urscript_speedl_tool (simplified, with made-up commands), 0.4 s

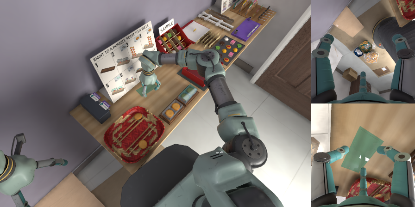R -6 828 615, 0 100 0, 64 0 -77, 76, tips 0 -47 147, 39 23 146, -39 23 146. L -327 579 80, 0 100 0, 77 0 63, 142, tips 0 82 147, 71 -41 147, -71 -41 147. Base. Camera 873, 4 85 53, 100 -5 0

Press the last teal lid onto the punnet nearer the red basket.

right: speedl(in_tool([0.005, 0.030, -0.024, 0.00, 0.00, -0.02]), a=5)
right: rq_move(146)
right: set_thumb([0.000, 0.000, 0.000])
right: set_index([0.002, -0.001, 0.002])
right: set_middle([-0.004, -0.003, 0.001])
left: speedl(in_tool([0.000, 0.000, 0.000, 0.00, 0.00, 0.00]), a=5)
left: rq_move(0)
left: set_thumb([0.000, 0.000, 0.000])
left: set_index([0.000, 0.000, 0.000])
left: set_middle([0.000, 0.000, 0.000])
set_base([0.000, 0.000, 0.000])
